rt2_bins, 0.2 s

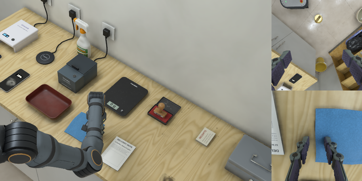R 442 -460 23, -1 0 -100, 63 78 0, 34. L 402 337 398, 0 0 -100, 0 100 0, 106. Camera -559 -385 1431, 65 -16 -74, -15 -99 7

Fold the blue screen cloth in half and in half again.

0 128 128 128 128 128 128 173 128 128 128 128 128 128 0
